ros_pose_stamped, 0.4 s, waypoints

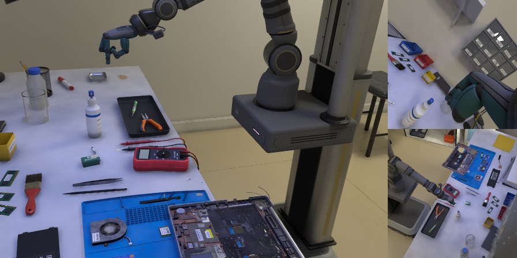R 595 -20 232, 33 -1 -94, 94 -4 33, 0, tips 18 37 68, 15 40 105, 5 37 63. Camera 685 1062 552, -28 -85 -44, -96 29 4
pose: {position: {x: 0.5946, y: -0.0205, z: 0.2319}, orientation: {x: 0.711, y: 0.684, z: 0.117, w: 0.119}}
gripper: {position: 0.0000}
thumb: {thumb_x: 0.0177, thumb_y: 0.0375, thumb_z: 0.0675}
index: {index_x: 0.0146, index_y: 0.0401, index_z: 0.1046}
middle: {middle_x: 0.0048, middle_y: 0.0368, middle_z: 0.0628}

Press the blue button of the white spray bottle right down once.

pose: {position: {x: 0.5196, y: -0.0169, z: 0.2466}, orientation: {x: 0.711, y: 0.684, z: 0.114, w: 0.117}}
thumb: {thumb_x: 0.0176, thumb_y: 0.0377, thumb_z: 0.0680}
index: {index_x: 0.0146, index_y: 0.0398, index_z: 0.1048}
middle: {middle_x: 0.0049, middle_y: 0.0363, middle_z: 0.0635}
